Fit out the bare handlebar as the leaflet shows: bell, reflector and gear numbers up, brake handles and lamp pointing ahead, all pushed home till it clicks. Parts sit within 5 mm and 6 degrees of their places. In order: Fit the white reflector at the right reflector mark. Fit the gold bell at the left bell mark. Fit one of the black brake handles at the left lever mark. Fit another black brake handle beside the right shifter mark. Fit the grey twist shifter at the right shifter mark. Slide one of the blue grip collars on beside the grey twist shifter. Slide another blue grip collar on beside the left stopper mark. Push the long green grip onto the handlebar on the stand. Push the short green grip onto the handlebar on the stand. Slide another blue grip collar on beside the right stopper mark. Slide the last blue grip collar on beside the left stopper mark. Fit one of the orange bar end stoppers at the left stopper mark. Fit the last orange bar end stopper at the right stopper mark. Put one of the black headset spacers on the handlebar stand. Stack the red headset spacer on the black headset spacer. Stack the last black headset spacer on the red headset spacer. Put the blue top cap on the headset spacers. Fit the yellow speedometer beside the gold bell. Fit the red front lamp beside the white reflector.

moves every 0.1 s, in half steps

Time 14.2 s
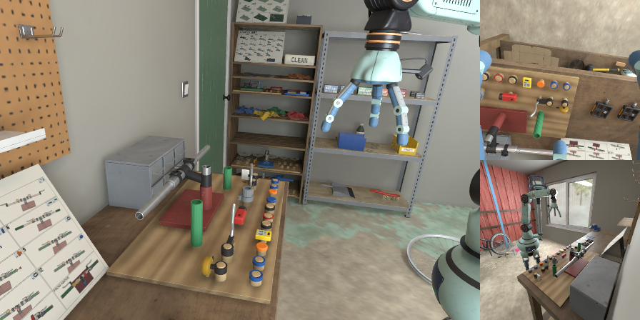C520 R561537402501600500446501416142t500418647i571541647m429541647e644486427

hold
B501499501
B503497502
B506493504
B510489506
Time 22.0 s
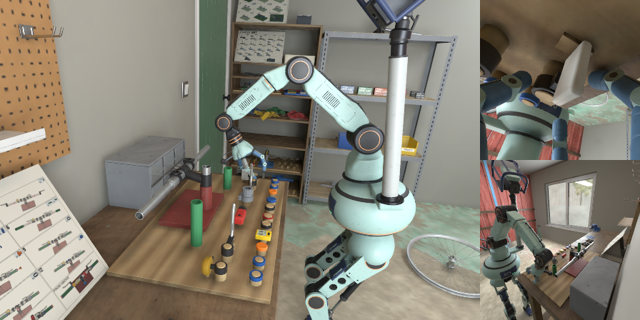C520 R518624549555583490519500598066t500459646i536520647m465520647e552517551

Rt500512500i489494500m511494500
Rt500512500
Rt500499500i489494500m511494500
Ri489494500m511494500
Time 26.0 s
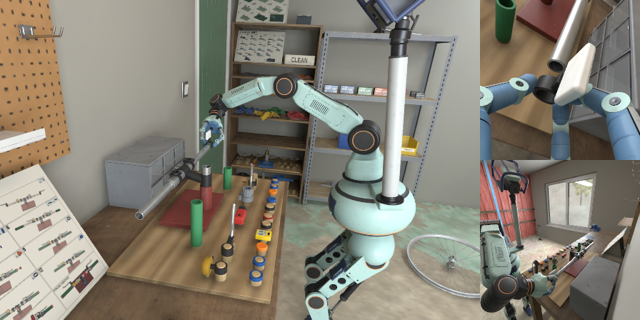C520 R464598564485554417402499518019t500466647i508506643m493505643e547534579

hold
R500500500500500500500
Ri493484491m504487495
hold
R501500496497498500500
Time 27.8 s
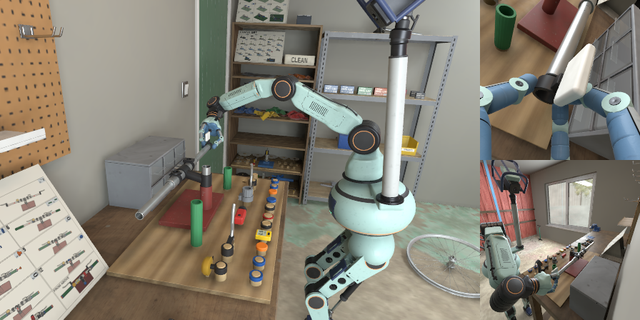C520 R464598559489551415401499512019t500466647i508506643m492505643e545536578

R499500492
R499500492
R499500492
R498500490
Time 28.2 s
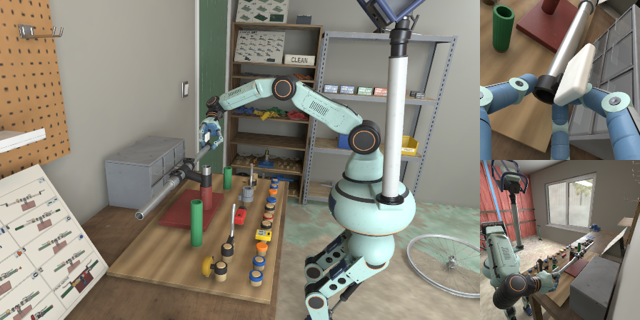C520 R464598557489552415401499512019t500466647i508506643m492505643e545536577

R499500492
R500500494
hold
hold
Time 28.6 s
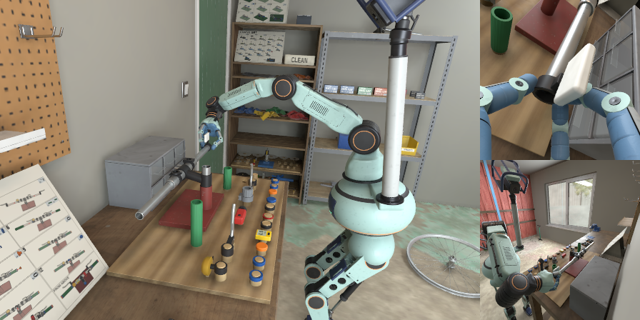C520 R463598555489552415401499512019t500466647i508505643m492505643e545535576

Rt500524490i494485493m503487495
hold
hold
R498500493
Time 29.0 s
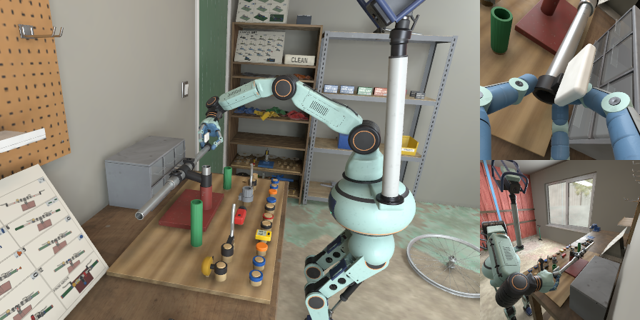C520 R463598555489552415401499512020t500466646i508506643m492505643e545535576

R497500485500500503500
R495498469499498504500
R492498454499498504500
R490498441
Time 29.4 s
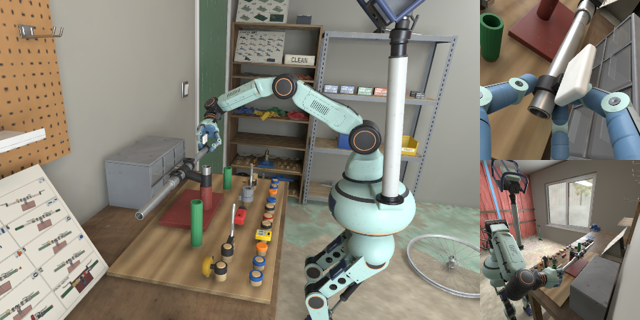C520 R462598547488551415401496511020t500466646i508505644m492505643e545534573

R489498433
R487500429
R487500426
R487498426
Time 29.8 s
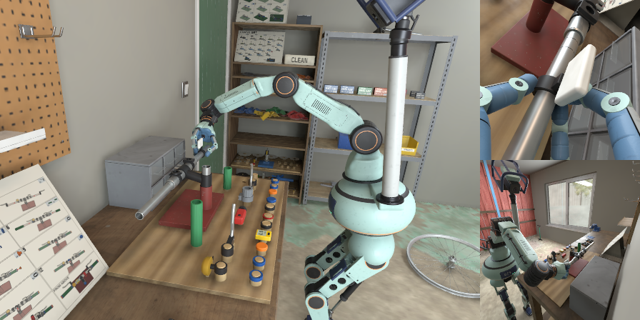C520 R459598531488551415401496511020t500466646i508506644m491505643e544532566

R487498426
R487498429
R488498434
R490498450
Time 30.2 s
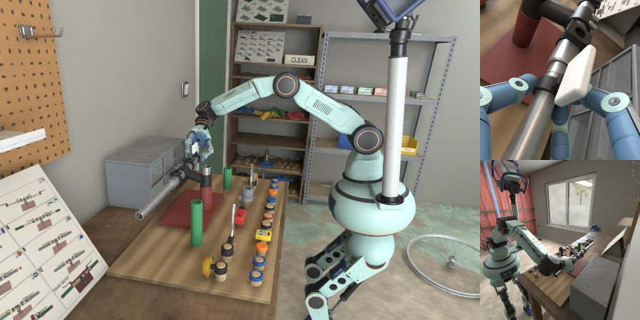C520 R456598516489551415401496511020t500466646i508506643m491505643e543531558

R495498469
R499498486
R501498496499500502500
Rt500525490i496485493m505487495
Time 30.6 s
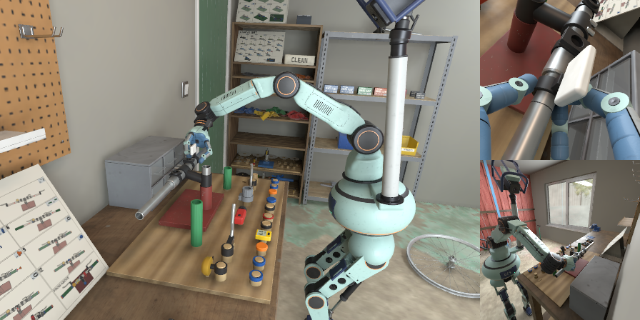C520 R456598514488551415401496511020t500466646i507506643m491505643e542531556

hold
Rt500531486i492483490m509485492
R498498496t500533484i489481487m513483488
R498498493t500532485i488481487
R499498489500500503500
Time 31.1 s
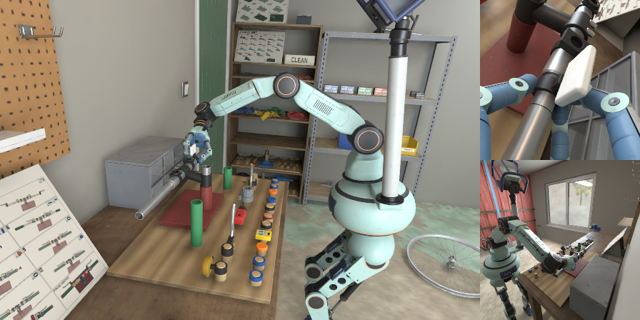C520 R455598513488551415401496511019t500466646i507505643m492505643e542531556

R497496485i489480487
R497498485
R497498482
R497498476
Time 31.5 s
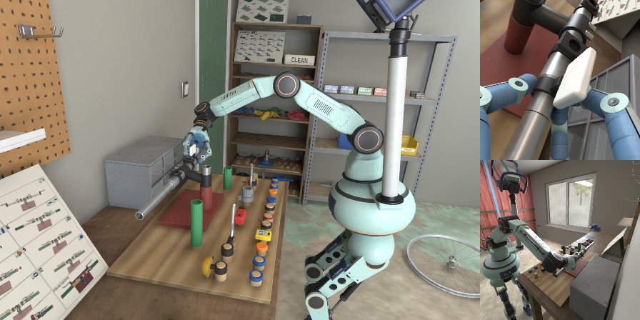C520 R455598512488551415401494511018t500465646i506505642m491504643e542531555

R495498472t500530488i480487482m524487481
R496498471500502500500
R498500472i483487486
R497500476
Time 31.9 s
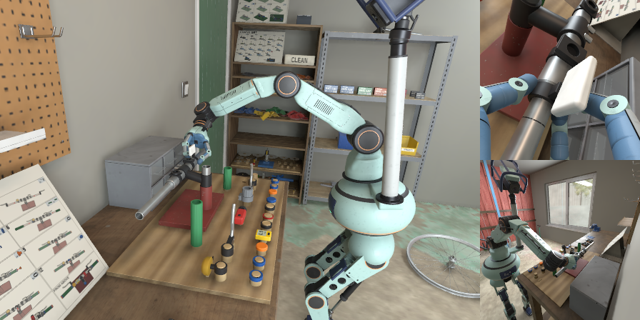C520 R455598510487551415401494511017t500466646i501505639m491505643e542531554

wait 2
Rt500516496i493493495m513493492
R497502482t500501500i500499500m501500500
R498500487t500498500i502501500m499501500
R501500493t500496500i504502501m498502500
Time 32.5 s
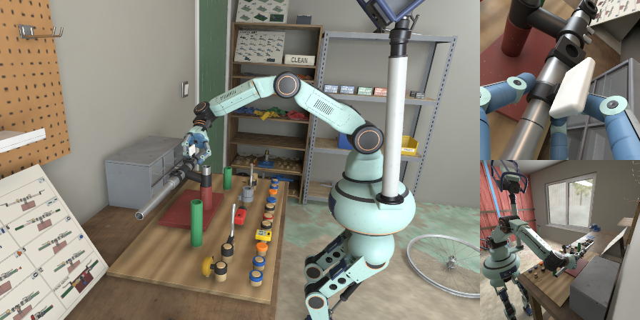C520 R455597509487551415401494511021t500463647i499506637m487505644e542531554

R502502501t500491500i521509506m488509501
R502502507t500485499i534516507m478514501
R502500507500500500500t500491500i532513506m478513502
R500498506t500499500i519508503m486509501
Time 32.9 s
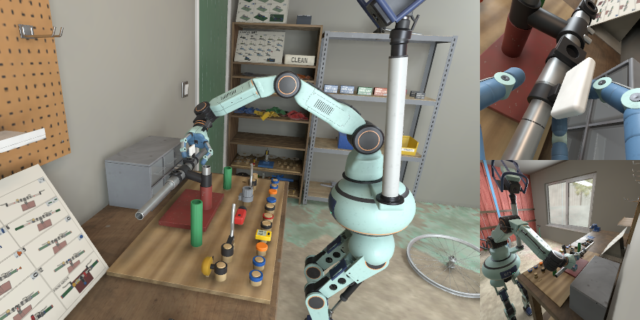C520 R455597510487551415401494511061t500450646i527518645m470517646e542530555

R501496508t500507501i508502502
R502488520500500497500t500508500
R503472539503504490500
R503456555507508480500
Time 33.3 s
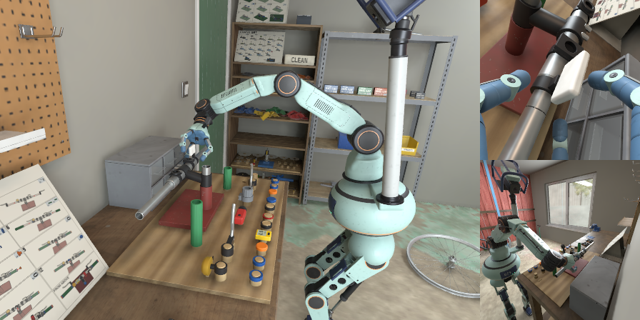C520 R455594515488552416401497513066t500458647i535520647m465521646e543529557

R509442563512516458500
R512438569519524435500
R528446572525532424500
R544460575532540422500
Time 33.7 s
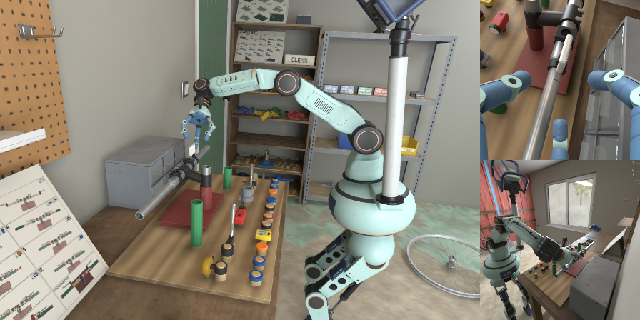C520 R459582530500566425412536532066t500459646i535520647m465521646e544529561

R560474572535544425500
R568486571538548427500
R572496570543552431500
R576502565546552437500
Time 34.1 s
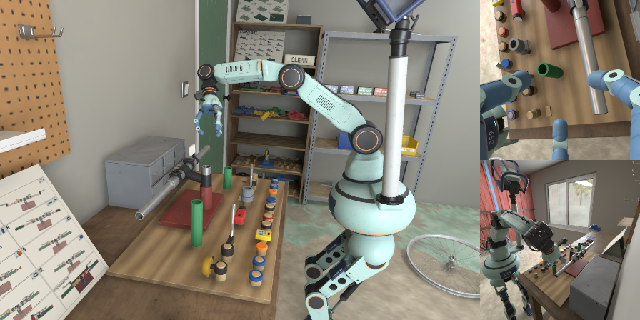C520 R472579545514579440451558565066t500459646i535520647m465521646e549523562

R579506562551554441500
R580510563552558445500
R580514563557560452500
R581514562560562454500
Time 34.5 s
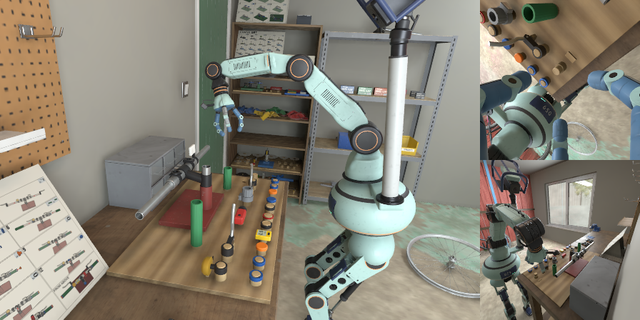C520 R492581561531589466515531594066t500459646i535520647m465521646e556514561

R580514560562562461500
R577516561564560468500
R577516561566560472500
R573514557561556478500
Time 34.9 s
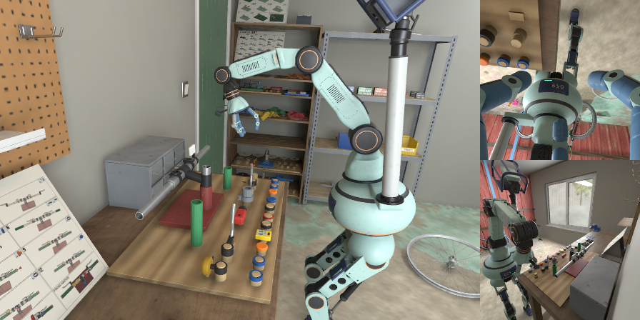C520 R509584575544589490559479578066t500459646i535520647m465521646e563506560

R552510544547540485500
R533506529532526490500
R515502513517512496500
R505500504507504498500
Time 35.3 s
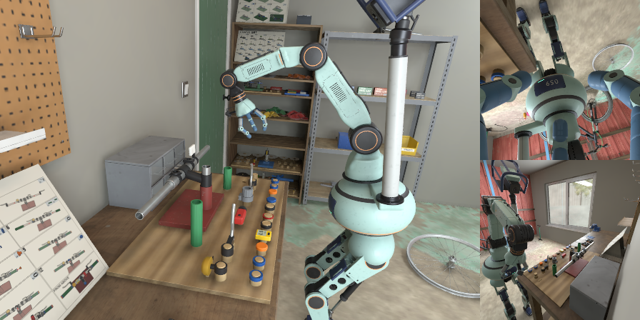C520 R517586582550587502572458555066t500459646i535520647m465521646e566504559

hold
hold
hold
B500501500
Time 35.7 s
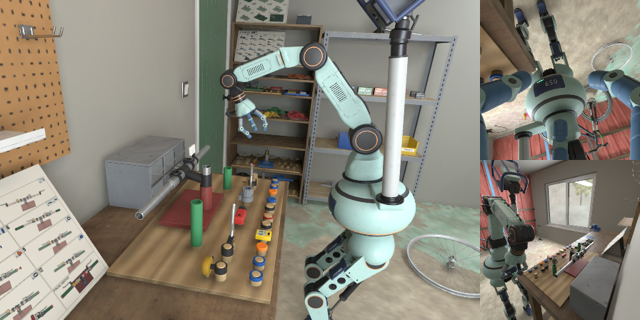C520 R518586582550586503572457554066t500459646i535520647m465521646e566504559

B500503500
B500505500
B500507500
B500508500
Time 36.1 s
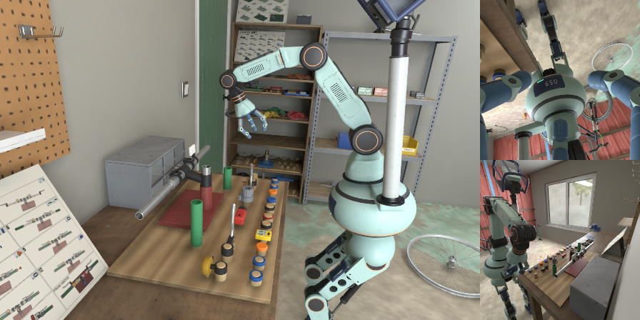C520 R517586580550586503572457554066t500459646i535520647m465521646e566504557

B500510500
B500512500
B500514500
B500516500
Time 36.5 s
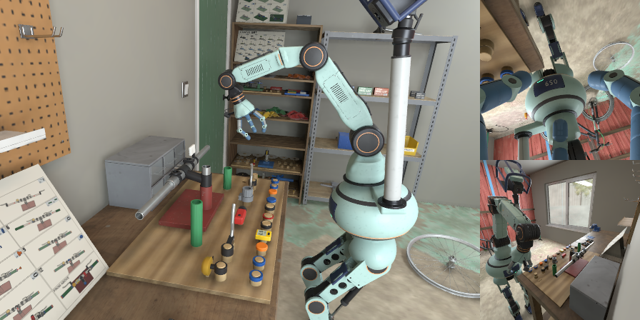C520 R516586574550586503572457554066t500459646i535520647m465521646e565504552

B499518500
B499520500
R501500498 B500521500
B500522500
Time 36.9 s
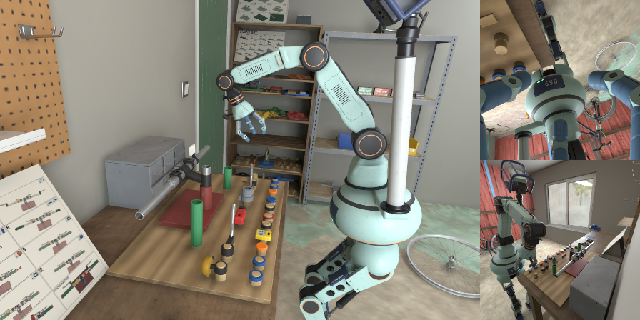C520 R515586565550586503572457554066t500459646i535520647m465521646e563504544

B500524500
B500526500
B500527500
B499529501
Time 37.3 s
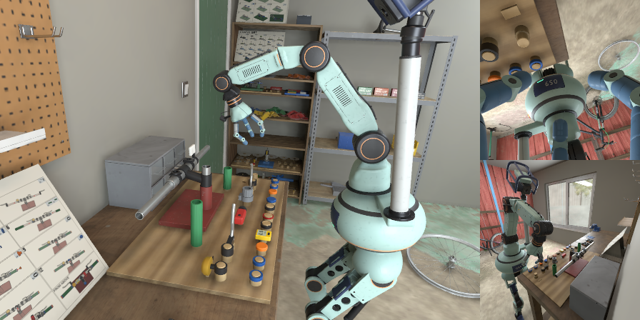C520 R512586554550586503572457554066t500459646i535520647m465521646e561504533

B499530501
B500531500
B500532500
B500533500
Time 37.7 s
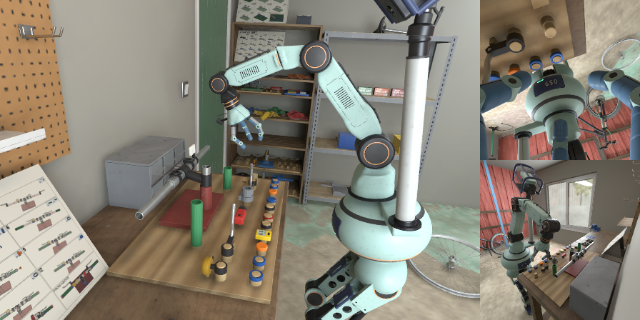C520 R510586542550586503572457554066t500459646i535520647m465521646e559504519

B500535500
B500536500
B499536500
B499537500
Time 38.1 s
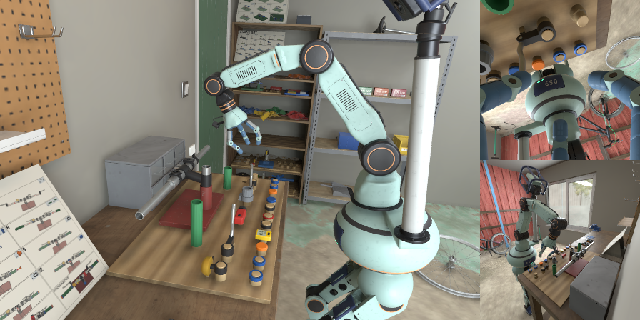C520 R507586527550586503572457554066t500459646i535520647m465521646e556504504

B500538500
B500539500
B499539500
B499539501
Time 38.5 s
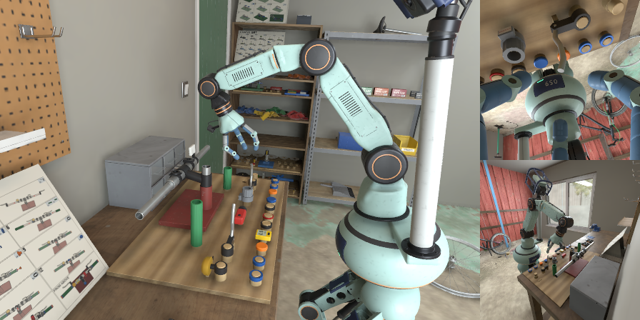C520 R504586508550586503572456555066t500459646i535520647m465521646e553504487

B500540501
B500541500
B500541500
B499540500
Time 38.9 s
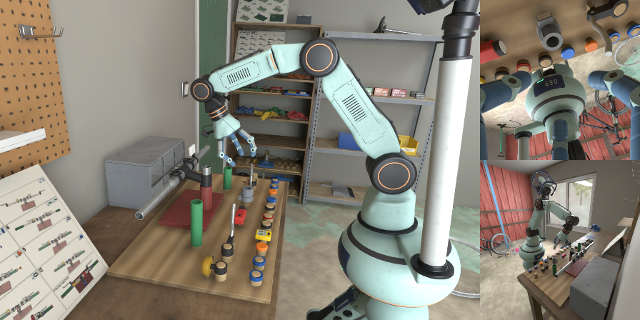C520 R501586490550586503572456555066t500459646i535520647m465521646e550504470

B499540500
B500540500
B500540500
B500539500
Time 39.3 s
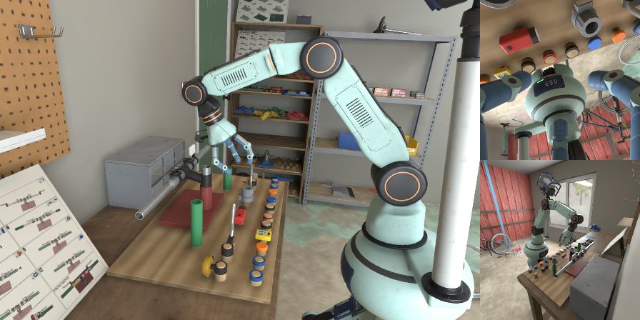C520 R498586475550586503572456555066t500459646i535520647m465521646e547504452

B499539500
B499539501
B500539501
B500538500
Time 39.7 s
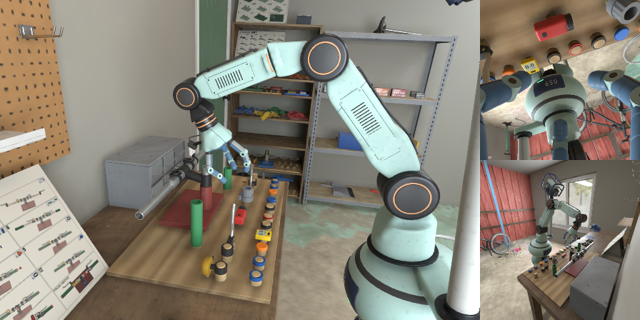C520 R494586456550586503572457555066t500459646i535520647m465521646e543504435

B500537500
B499536500
B499535500
B500534500
